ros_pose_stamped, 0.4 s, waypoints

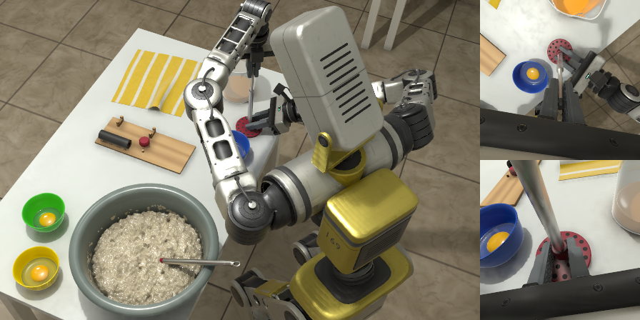R 482 -95 25, 55 67 -50, 77 -64 0, 21. L 484 -93 237, 0 0 -100, -40 -92 0, 7. Base. Camera -449 614 1403, 48 -35 -80, -56 -83 3
right_pose: {position: {x: 0.4819, y: -0.0950, z: 0.0255}, orientation: {x: -0.783, y: -0.369, z: -0.453, w: 0.214}}
right_gripper: {position: 0.0210}
left_pose: {position: {x: 0.4844, y: -0.0926, z: 0.2370}, orientation: {x: -0.979, y: 0.205, z: 0.000, w: 0.001}}
left_gripper: {position: 0.0074}
base: {forward: 0.0000, left: 0.0000, turn_left: 0.000}

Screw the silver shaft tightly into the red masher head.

right_pose: {position: {x: 0.4817, y: -0.0949, z: 0.0255}, orientation: {x: -0.783, y: -0.370, z: -0.453, w: 0.214}}
right_gripper: {position: 0.0000}
left_pose: {position: {x: 0.4845, y: -0.0926, z: 0.2371}, orientation: {x: -0.939, y: 0.343, z: 0.000, w: 0.001}}
left_gripper: {position: 0.0003}
base: {forward: -0.0002, left: -0.0001, turn_left: 0.000}
